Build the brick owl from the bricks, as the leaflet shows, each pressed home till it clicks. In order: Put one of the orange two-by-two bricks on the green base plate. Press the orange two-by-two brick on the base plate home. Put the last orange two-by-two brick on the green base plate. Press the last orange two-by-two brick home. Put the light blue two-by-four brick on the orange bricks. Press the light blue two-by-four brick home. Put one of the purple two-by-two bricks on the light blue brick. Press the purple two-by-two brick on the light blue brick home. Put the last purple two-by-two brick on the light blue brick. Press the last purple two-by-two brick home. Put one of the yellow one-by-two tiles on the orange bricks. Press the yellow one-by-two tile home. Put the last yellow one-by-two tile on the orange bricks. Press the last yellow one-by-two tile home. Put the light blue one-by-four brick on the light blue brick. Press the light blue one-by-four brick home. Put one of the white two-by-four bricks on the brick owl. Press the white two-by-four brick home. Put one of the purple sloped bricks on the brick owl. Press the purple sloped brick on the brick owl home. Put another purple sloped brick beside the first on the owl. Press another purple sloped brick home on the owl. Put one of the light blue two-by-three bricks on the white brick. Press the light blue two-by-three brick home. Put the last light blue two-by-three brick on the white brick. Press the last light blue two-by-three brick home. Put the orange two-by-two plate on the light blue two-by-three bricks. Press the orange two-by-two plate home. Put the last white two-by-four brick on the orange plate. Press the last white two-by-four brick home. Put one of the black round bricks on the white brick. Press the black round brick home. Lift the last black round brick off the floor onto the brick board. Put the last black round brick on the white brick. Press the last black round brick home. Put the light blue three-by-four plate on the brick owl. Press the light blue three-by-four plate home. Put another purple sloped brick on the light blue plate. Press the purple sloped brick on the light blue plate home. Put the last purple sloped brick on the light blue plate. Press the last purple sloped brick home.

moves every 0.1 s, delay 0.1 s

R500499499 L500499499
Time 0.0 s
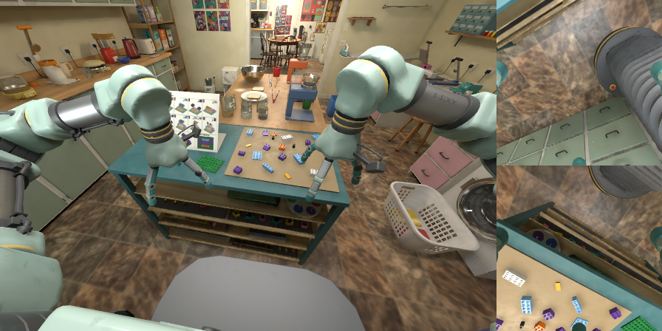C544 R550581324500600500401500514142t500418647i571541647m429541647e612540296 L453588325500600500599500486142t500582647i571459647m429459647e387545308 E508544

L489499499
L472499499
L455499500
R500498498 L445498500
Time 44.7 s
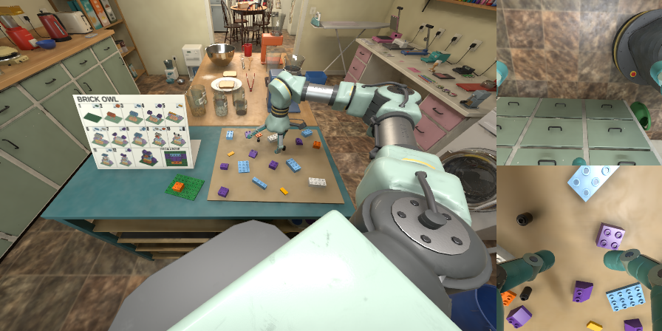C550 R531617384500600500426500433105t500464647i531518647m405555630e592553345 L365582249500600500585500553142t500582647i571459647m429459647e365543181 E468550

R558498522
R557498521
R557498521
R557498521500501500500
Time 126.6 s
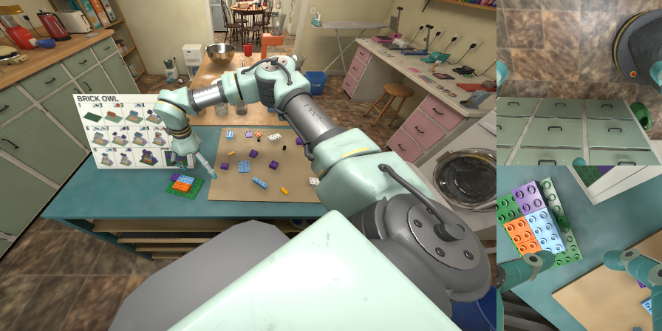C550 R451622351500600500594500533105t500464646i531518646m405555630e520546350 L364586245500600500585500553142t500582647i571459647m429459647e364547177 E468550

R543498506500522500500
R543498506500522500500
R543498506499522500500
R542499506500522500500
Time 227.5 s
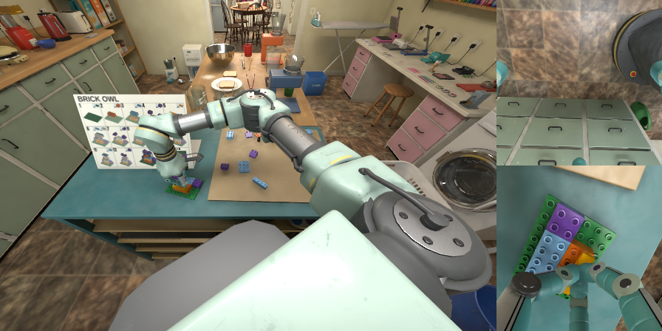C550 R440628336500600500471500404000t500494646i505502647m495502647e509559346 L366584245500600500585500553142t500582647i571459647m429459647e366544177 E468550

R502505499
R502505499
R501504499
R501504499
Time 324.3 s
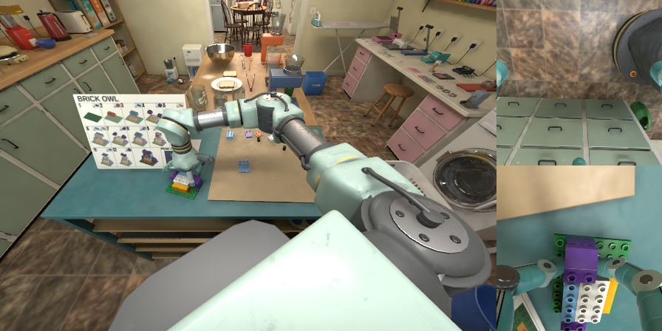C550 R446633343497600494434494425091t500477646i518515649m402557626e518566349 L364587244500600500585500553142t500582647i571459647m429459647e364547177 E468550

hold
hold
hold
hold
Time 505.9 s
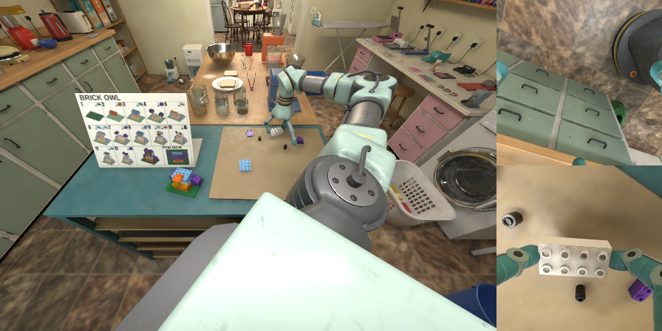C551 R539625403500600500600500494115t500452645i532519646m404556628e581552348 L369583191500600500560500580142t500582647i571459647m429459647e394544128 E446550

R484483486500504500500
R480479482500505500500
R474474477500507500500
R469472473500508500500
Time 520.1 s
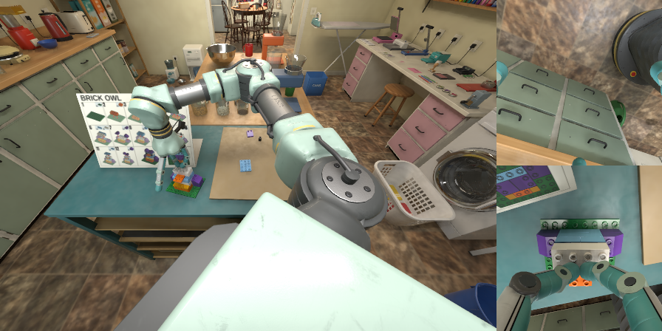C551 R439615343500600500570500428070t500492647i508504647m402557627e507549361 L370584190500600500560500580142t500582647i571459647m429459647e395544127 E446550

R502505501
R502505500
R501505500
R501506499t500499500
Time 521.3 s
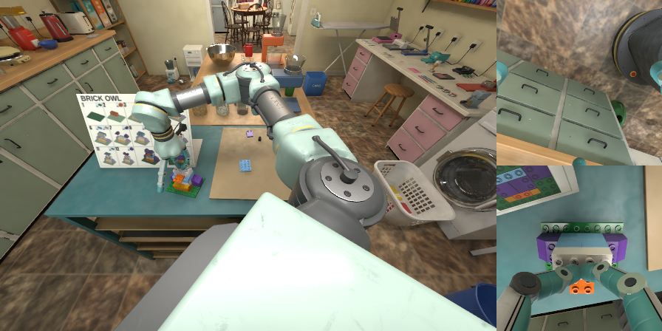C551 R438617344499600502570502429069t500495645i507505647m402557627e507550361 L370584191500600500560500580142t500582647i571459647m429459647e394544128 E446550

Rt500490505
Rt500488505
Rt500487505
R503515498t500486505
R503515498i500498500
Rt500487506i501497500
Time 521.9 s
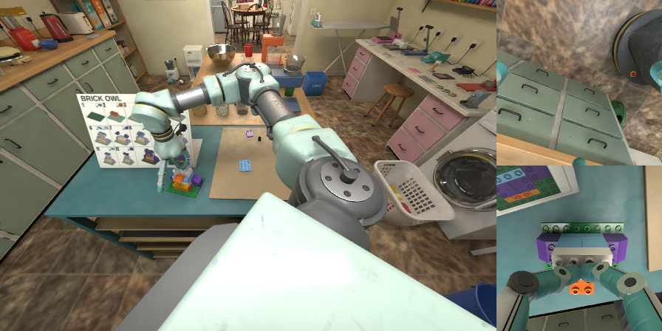C551 R438618344499600502570502429069t500493644i506504646m402557627e506551362 L369584191500600500560500580142t500582647i571459647m429459647e394544128 E446550

Rt500488507
Rt500489507i502497501
Rt500492507i501499501
Rt500492506
Ri500499500
R504512497t500490506
R504509497t500489506
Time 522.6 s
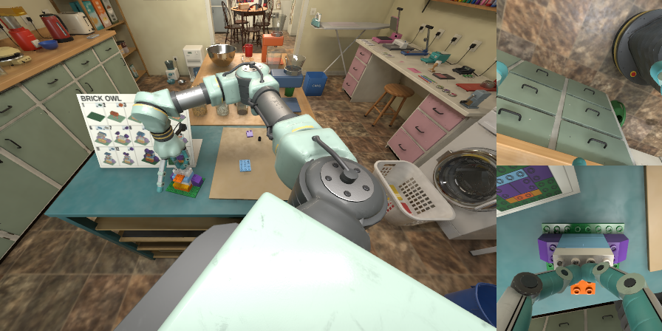C551 R438617344498600502570503429068t500495645i507506647m402557627e506551362 L369584191500600500560500580142t500582647i571459647m429459647e394544129 E446550

R504506497t500488505
R503503498t500487504
R503501498t500488503
R502497499t500490503
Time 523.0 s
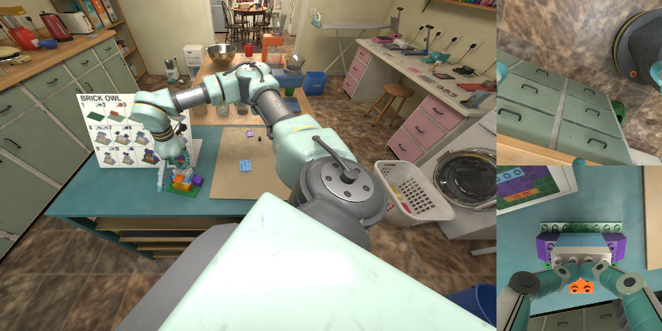C551 R439617343500600501570501429070t500492646i507504647m402557627e506550361 L369584191500600500560500580142t500582647i571459647m429459647e394544128 E446550

R502494499t500493502
R501491499t500498501i499501499
R501486497t500505499
R500481495t500506499
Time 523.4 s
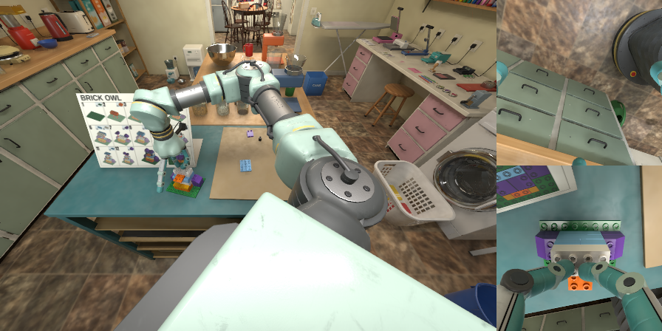C551 R439615343500600500570500429072t500488647i507504646m402557627e507549361 L370584191500600500560500580142t500582647i571459647m429459647e395544127 E446550

R500478493
R500478492
R499478492t500501500
R499479492
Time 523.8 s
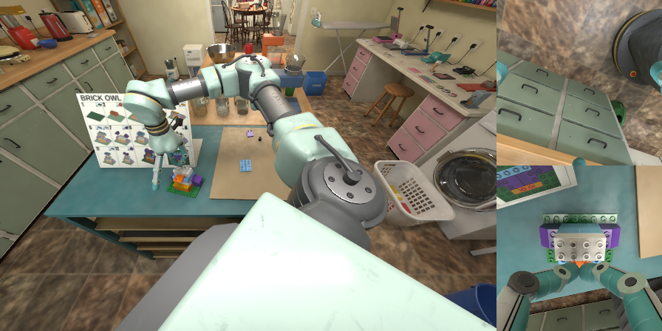C551 R439609341500600500570501429070t500491647i507505646m402557627e506545361 L370584190500600500560500580142t500582647i571459647m429459647e395544127 E446550

R500484494
hold
hold
hold
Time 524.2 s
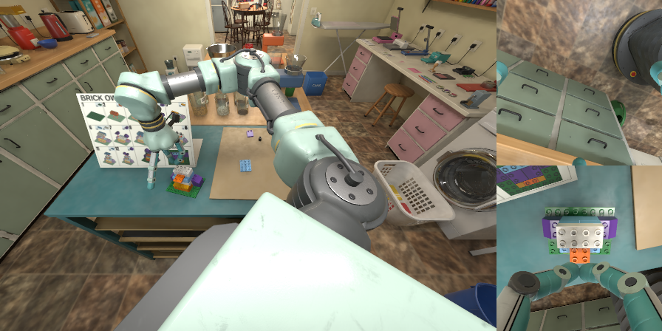C551 R438605339500600500570500429070t500491647i507505646m402557627e506543360 L370584190500600500560500580142t500582647i571459647m429459647e395544127 E446550

hold
R508499504t500490500i512506501m525485518
R515499508500501500500t500486500i513507501m537478520
R524500512i511506500
R532500515500502500500m519489505
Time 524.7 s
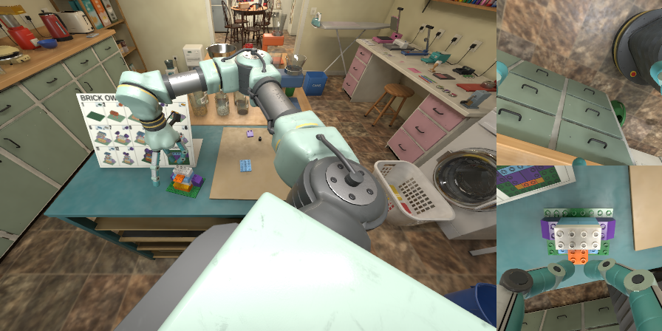C551 R440605340500600500570500429064t500481647i516510647m430540645e509543361 L370584190500600500560500580142t500582647i571459647m429459647e395544127 E446550

R540500520500502500500m512493501
R546500523500503500500m511494500
R550500526500503500500m510494500
R552501527500503500500m510494500
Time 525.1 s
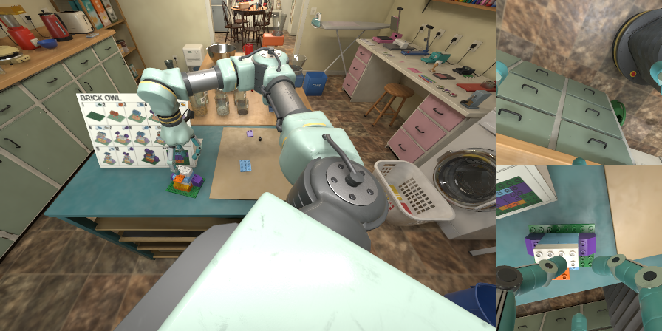C551 R452605346500600500568500427055t500477647i520512646m447530647e523544363 L370584190500600500560500580142t500582647i571459647m429459647e395544127 E446550

R550503530500504500500m510494500
R548506534500504500500m510494500
R545508537500505500500m510494500
R544508539500506500500m510494500
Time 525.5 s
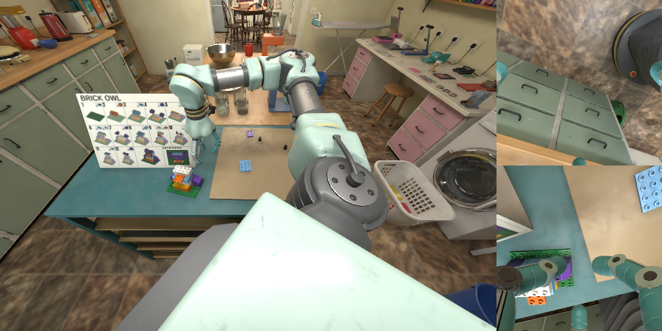C551 R467607356499600500565501424046t500477647i520512646m459523647e540545363 L370584190500600500560500580142t500582647i571459647m429459647e394544127 E446550

R542509540500506500500m511494500
R542508540500506500500m511494500
R542509541500506500500m511494500
R542509541500506500500i499499500m505497500
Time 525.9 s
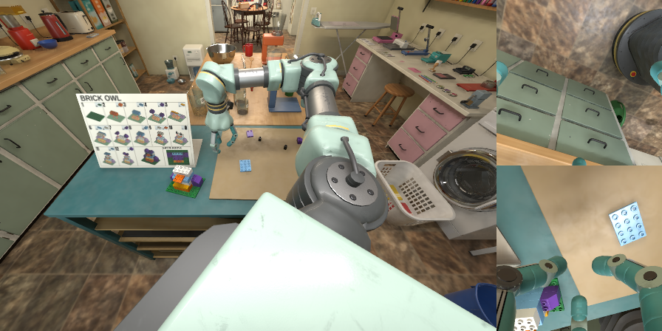C551 R480610368499600500560500420036t500477647i520512646m472516647e552547361 L370584191500600500560500580142t500582647i571459647m429459647e394544127 E446550

R542509541500506499500t500504498i495497498m503498498
R541509540501506499500t500499500i501500500m505497500
R541509540501506500500i502501500
R542509540501506500500
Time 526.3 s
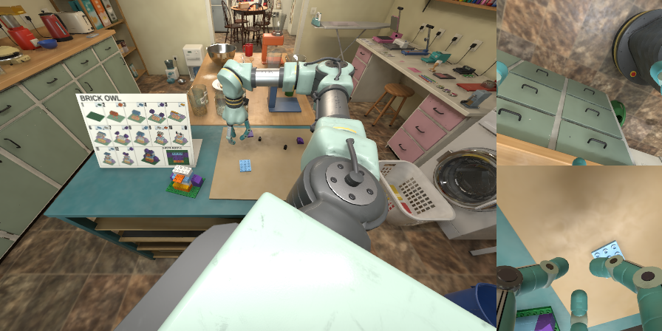C551 R493613381500600500555500416029t500478646i518510646m478513646e561549358 L370584191500600500560500580142t500582647i571459647m429459647e394544127 E446550

R542509540500506500500i501501501
R542509540500506500500
R540509539501506500500
R538511537501506500500
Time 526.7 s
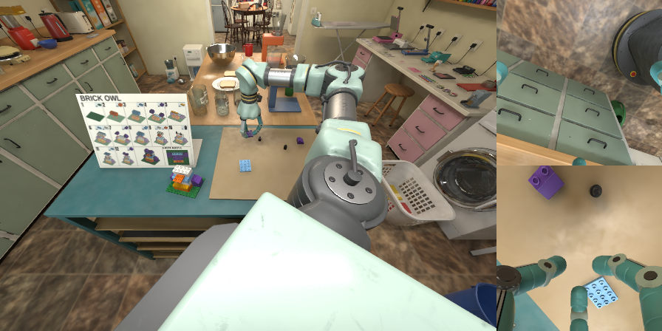C551 R506616394500600500549500413030t500477647i520512647m480511647e566550356 L370584191500600500560500580142t500582647i571459647m429459647e394544127 E446550

R530517529
R521522519
R512524510
R505522504501501500500
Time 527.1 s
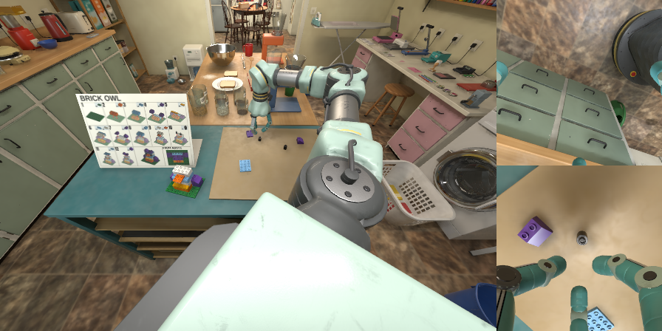C551 R515622403500600500545500411030t500477647i520512647m480511647e567552356 L370584191500600500560500580142t500582647i571459647m429459647e394544127 E446550

R502515501
hold
R501502499500500500500
hold
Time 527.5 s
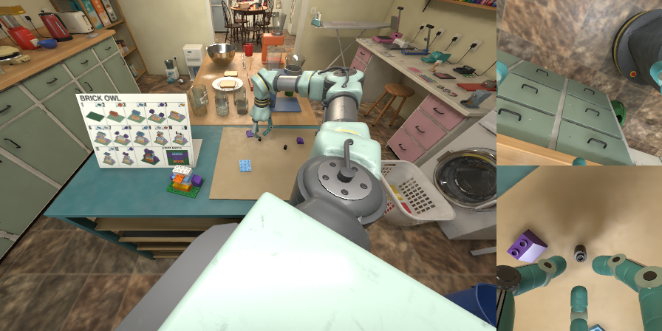C551 R516627404500600501545501411030t500477647i520512647m480511647e566553356 L370584191500600500560500580142t500582647i571459647m429459647e394544127 E446550

hold
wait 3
R499498498
hold
hold
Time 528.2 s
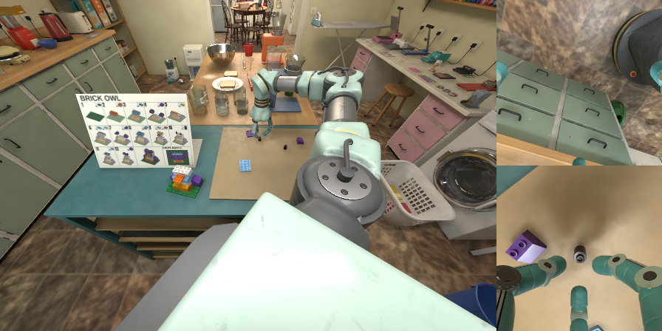C551 R516627404500600500545500411030t500477647i520512647m480511647e566553356 L370584191500600500560500580142t500582647i571459647m429459647e394544127 E446550

hold
hold
R500502499500507500500
R500505499500513500500
R499508499500518500500
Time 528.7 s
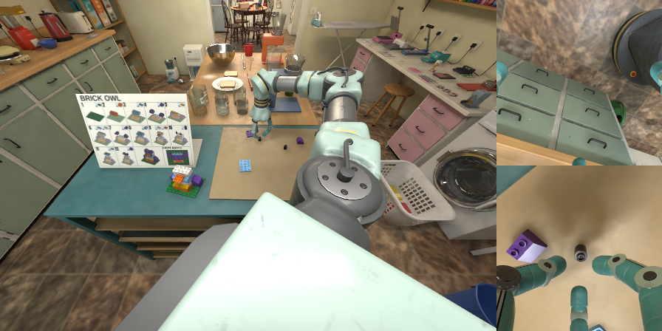C551 R516628404500600500540500408030t500477647i520512647m480511647e566553356 L370584191500600500560500580142t500582647i571459647m429459647e394544127 E446550

R499509499500520500500
R500510499500521500500
R500509499500521500500e495500503
R501509499500515500500
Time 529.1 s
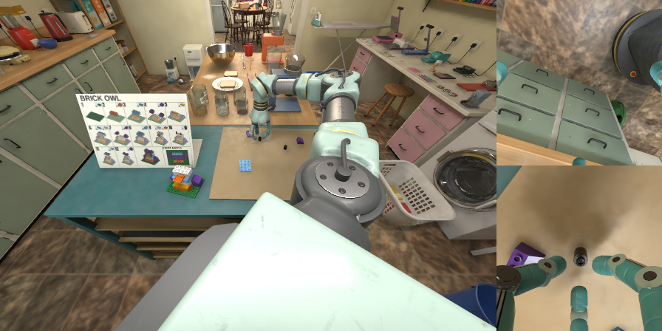C551 R515631403500600500519500402030t500477647i520512647m480511647e565554356 L370584191500600500560500580142t500582647i571459647m429459647e394544127 E446550

R501507500
R501506499
R501506500
R501504499
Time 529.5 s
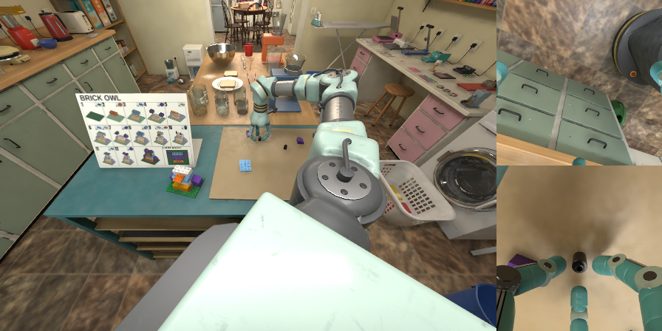C551 R515634404500600500512500401030t500477647i520512647m480511647e564554357 L370584191500600500560500580142t500582647i571459647m429459647e394544127 E446550

hold
hold
R500499499
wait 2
Rt500506500i495497500m505497500
hold
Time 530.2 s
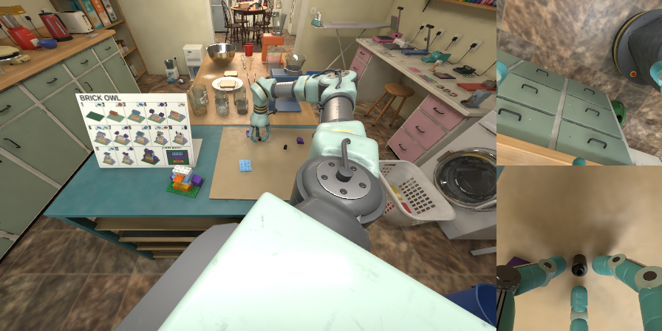C551 R515635404500600500512500401030t500477647i520512647m480511647e564554357 L370584191500600500560500580142t500582647i571459647m429459647e394544127 E446550

Rt500506500i495497500m505497500
hold
Rt500504498i495497497m506497497
Rt500507496i491494495m509495495
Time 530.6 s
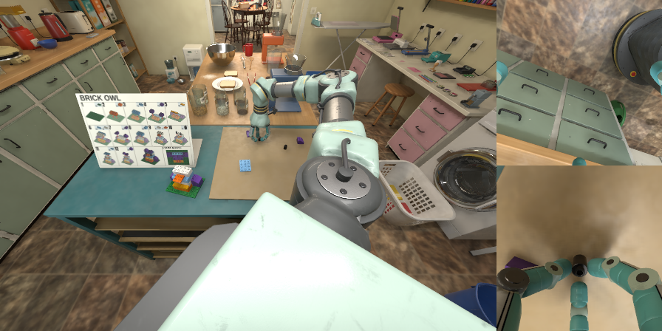C551 R515635404500600500512500401018t500483647i515509647m486508647e564554357 L370584191500600500560500580142t500582647i571459647m429459647e394544127 E446550

Rt500509496i489493494m510494494
hold
Ri492492495m504498498
Ri493491496
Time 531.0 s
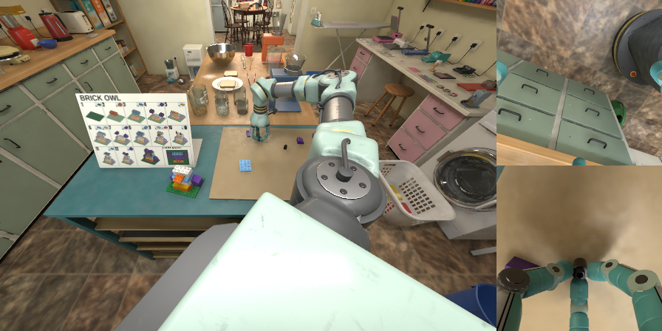C551 R515635404500600500512500401009t500485646i512510646m493504643e564554357 L370584191500600500560500580142t500582647i571459647m429459647e394544127 E446550

Rt500505498i497493497m500500501
Ri497492497
Rt500505498m501500500
hold
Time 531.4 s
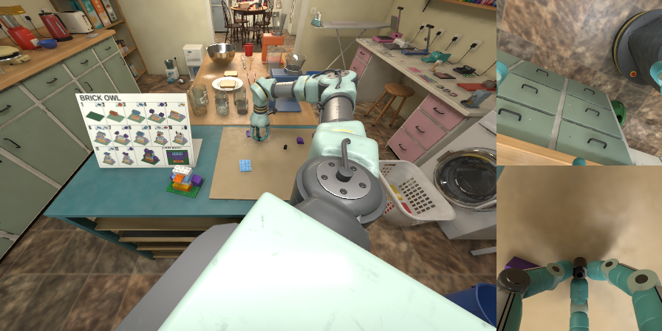C551 R515635404500600500512500401010t500485646i513509646m493504644e564554357 L370584191500600500560500580142t500582647i571459647m429459647e394544127 E446550

hold
R501497499
R501496499t500506497i495493497m502499499
R501493499m502499498
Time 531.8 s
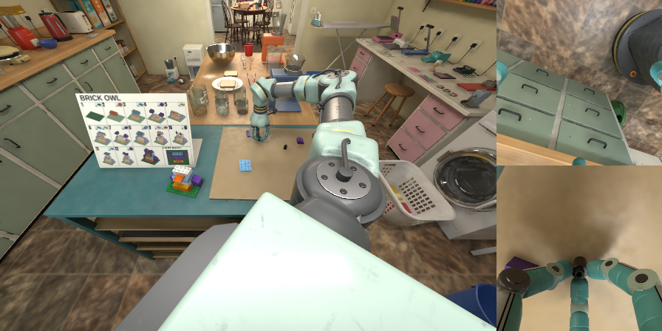C551 R515634404500600500512500401010t500485646i513509646m493504644e564554357 L370584191500600500560500580142t500582647i571459647m429459647e394544127 E446550

R500492499i495492496
R500491499i494492496
R500491499
R500492499
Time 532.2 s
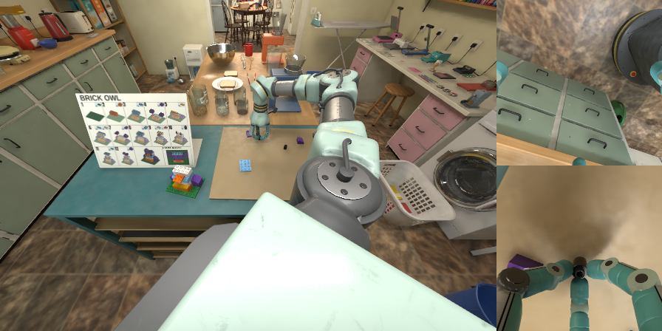C551 R515632404500600500512500401009t500485646i513508646m494504643e564553357 L370584191500600500560500580142t500582647i571459647m429459647e394544127 E446550

Ri494491496
Rt500507497m502499499
R501498499
hold
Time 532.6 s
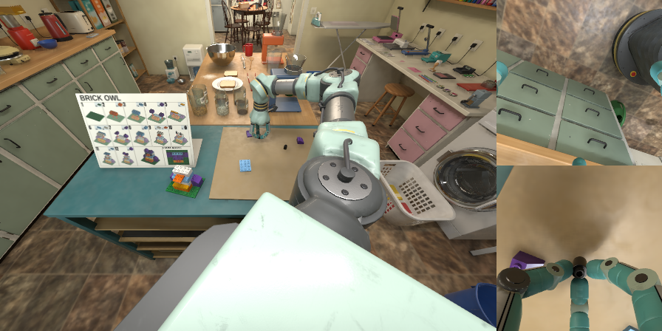C551 R515631404500600500512500401009t500485646i513508646m494504642e564553357 L370584191500600500560500580142t500582647i571459647m429459647e394544127 E446550

Rm502498499
hold
Rt500508496i493491495
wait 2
R500502499
R500505499
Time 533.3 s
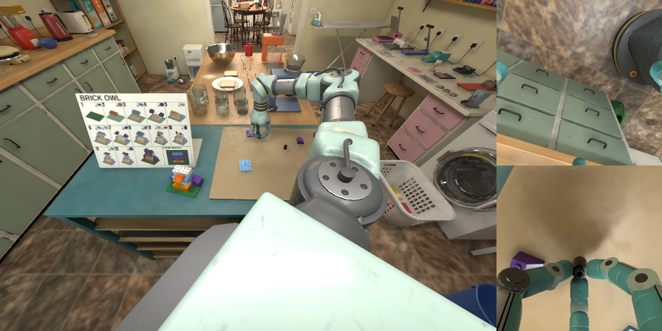C551 R515631404500600500512500401009t500485646i514508646m494504643e565553357 L370584191500600500560500580142t500582647i571459647m429459647e394544127 E446550

R501507499
R501507499
R501505499
R501504499
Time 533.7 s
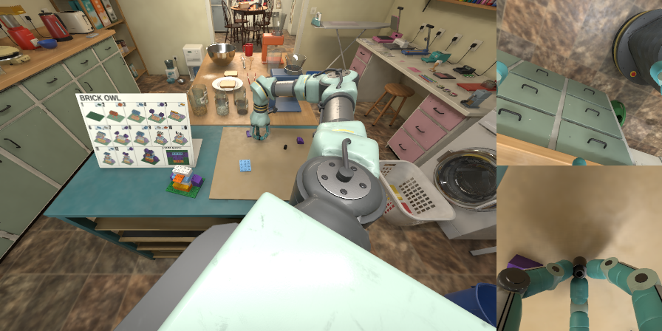C551 R515634404500600500512500401009t500485646i514508646m494504643e564554357 L370584191500600500560500580142t500582647i571459647m429459647e394544127 E446550

hold
R500500499
hold
hold
Rt500499501i498498500m497501500
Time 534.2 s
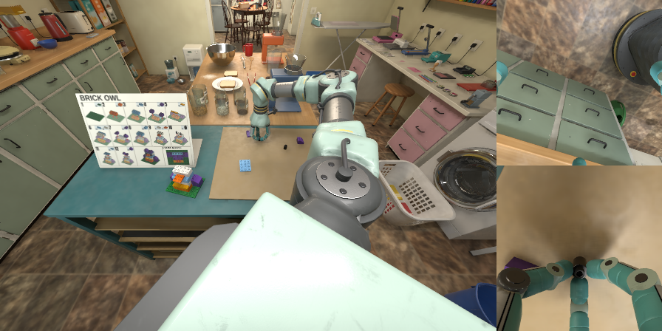C551 R515635404500600500512500401009t500485646i514508646m494504643e564554357 L370584191500600500560500580142t500582647i571459647m429459647e394544127 E446550

Rt500499502
Ri498498500m495503503
Ri498498500m495504503
Rt500503498i498497500m495504502
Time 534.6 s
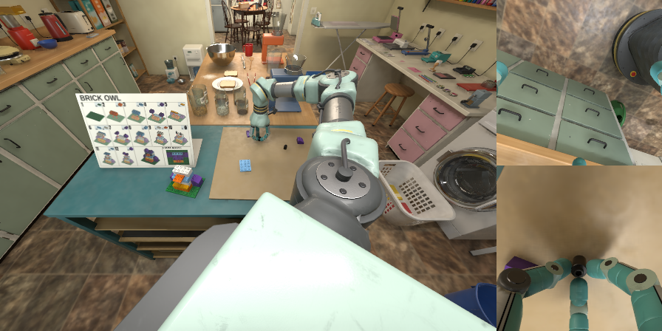C551 R515635404500600500512500401014t500483648i514508647m490505644e564554357 L370584190500600500560500580142t500582647i571459647m429459647e394544127 E446550

Rm494503503
Ri497496499m494503502
Rt500504497i496495498m494503502
Ri496494497m494504502
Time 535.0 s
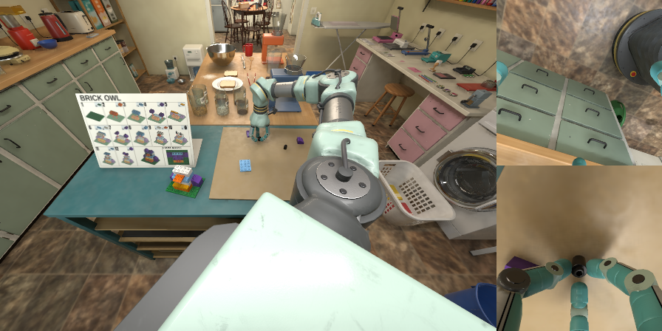C551 R515635404500600500512500401018t500483647i513508648m483510647e564554357 L370584191500600500560500580142t500582647i571459647m429459647e394544127 E446550

Rt500505497m494504502
Rt500506498m494504502
Ri496494497m494503501
hold
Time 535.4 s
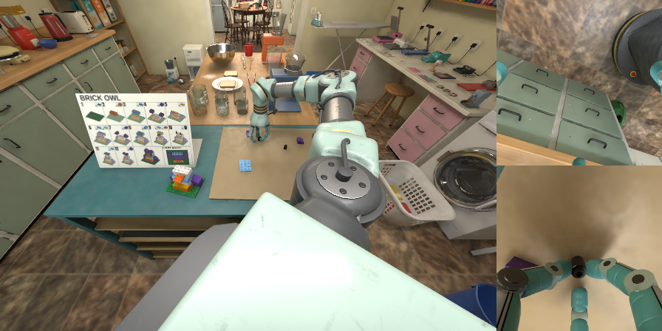C551 R515635404500600500512500401023t500484646i513508647m476514649e564554357 L370584191500600500560500580142t500582647i571459647m429459647e394544127 E446550

hold
R501497499
R501495499
R501493499
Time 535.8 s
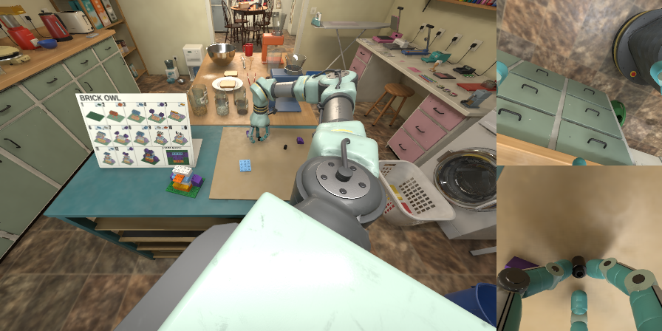C551 R515634404500600500512500401025t500484646i513508647m473515650e564554357 L370584191500600500560500580142t500582647i571459647m429459647e394544127 E446550

R501492499
R501490499
R501489499
hold
